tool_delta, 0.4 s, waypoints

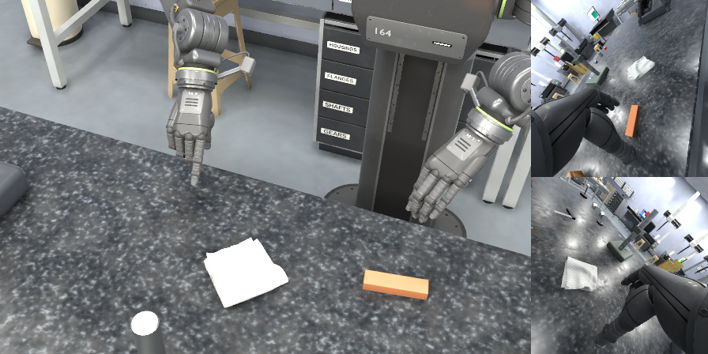R -107 699 757, -2 99 -13, -13 -13 -98, 60, tips 12 -11 103, 13 87 104, 5 36 63, -8 34 55, -18 33 50. L 256 689 671, 0 100 0, 85 0 53, 81, tips 13 10 103, 18 -89 104, 3 -90 105, -11 -90 102, -23 -85 87. Camera 836, 0 70 72, 100 0 0

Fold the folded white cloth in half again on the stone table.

done
